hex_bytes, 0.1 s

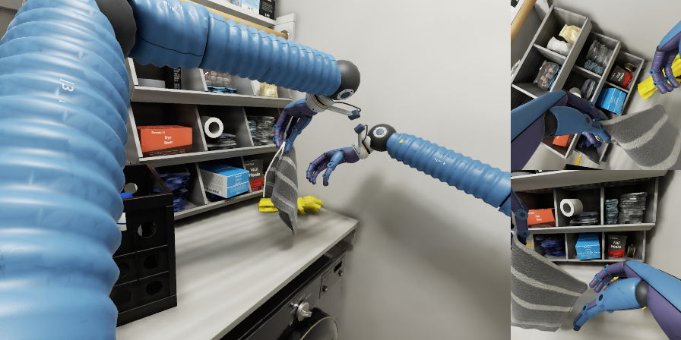R 216 225 804, -59 70 -40, -51 6 86, 58, tips 15 5 144, 23 78 142, 6 79 142, -11 78 138. L 93 113 736, -34 93 12, 38 25 -89, 2, tips 16 -31 144, 25 -47 143, 7 -49 144, -10 -42 138. Camera 432, 1 24 97, 100 -5 0

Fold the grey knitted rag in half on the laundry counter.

8008008008008008007FF800800800800800800800800800800800800800800800800800800FFF800800800800800800800800800800800800
